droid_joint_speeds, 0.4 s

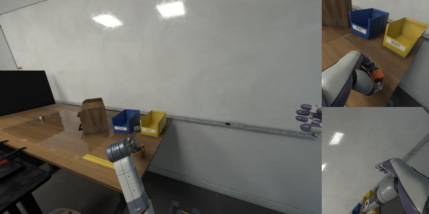R joints 53 22 -12 130 -130 68 -75, 496 -56 386, 17 98 6, 98 -17 8, 96, tips 15 -12 123, 21 106 124, 4 106 125, -13 107 122, -28 104 102. L joints 29 -6 47 138 -10 -99 33, 445 469 63, 68 -13 -72, -19 -98 0, 22, tips 15 -26 125, 21 -64 125, 4 -64 126, -13 -61 122, -28 -63 109. Torso joints 630. Base. Camera 122 59 485, 73 60 -32, 63 -77 0

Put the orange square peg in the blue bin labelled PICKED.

[0.00, 0.00, 0.00, 0.00, 0.00, 0.00, 0.00, 0.00, 0.000, 0.000, 0.000, 0.000, 0.000, 0.000, 0.000, 0.000, 0.000, 0.000, 0.000, 0.000, 0.000, 0.000, 0.000, 0.08, 0.22, -0.14, 0.01, -0.02, -0.25, 0.13, 0.95, 0.002, -0.034, -0.011, -0.002, 0.015, -0.005, 0.000, 0.011, -0.003, 0.000, 0.008, -0.002, 0.000, 0.000, 0.000, -0.001, 0.000, 0.000, 0.000]
